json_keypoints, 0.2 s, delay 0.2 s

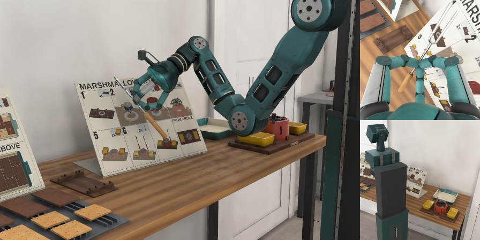R 434 -352 209, 63 -33 -70, -55 -83 -11, 3, tips 0 -12 136, 6 4 137, -8 5 137. Base. Camera 785 835 408, -37 -91 -20, -92 38 0
{"arm": {"points": [358.5, -312.5, 292.9, 440.6, -342.2, 209.9, 428.2, -360.9, 207.3], "thumb": [0.0, -12.1, 135.9], "index": [6.4, 3.7, 136.6], "middle": [-8.0, 4.6, 136.6]}, "base": [0.0, 0.0, 0.000]}

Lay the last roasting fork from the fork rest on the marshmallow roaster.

{"arm": {"points": [356.7, -312.4, 293.7, 438.3, -343.1, 210.7, 427.3, -359.6, 208.3], "thumb": [0.0, -9.9, 133.8], "index": [1.7, 0.9, 132.7], "middle": [-2.8, 1.5, 132.8]}, "base": [-90.3, -4.9, 0.110]}
